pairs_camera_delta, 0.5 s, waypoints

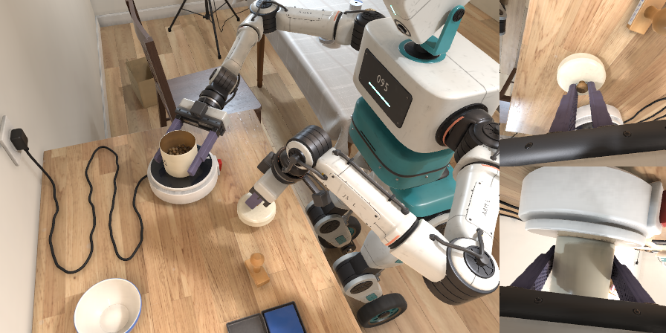R -180 -8 932, -43 84 -34, 89 33 -30, 86. L 13 73 873, -34 41 85, -60 60 -53, 19. Camera 1689, 0 -66 -75

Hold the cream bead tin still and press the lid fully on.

R: position x=+0 y=+0 z=+0 rotation rx=+0.0 ry=+0.1 rz=+0.1 grip=-13 | L: position x=-109 y=-135 z=-50 rotation rx=+0.1 ry=-9.2 rz=-10.0 grip=-12
